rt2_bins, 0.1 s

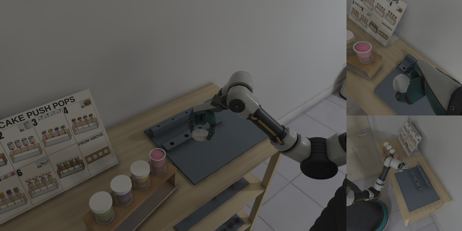R 537 -245 172, 0 26 -97, 92 -38 -11, 35, tips 15 12 124, 15 80 125, 6 44 64, -10 42 58, -22 41 52. Base. Camera 436 407 803, 22 -73 -65, -96 -30 1

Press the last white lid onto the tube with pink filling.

0 138 138 131 124 127 142 202 128 128 128 128 128 128 128 128 128 128 128 128 128 128 128 128 128 128
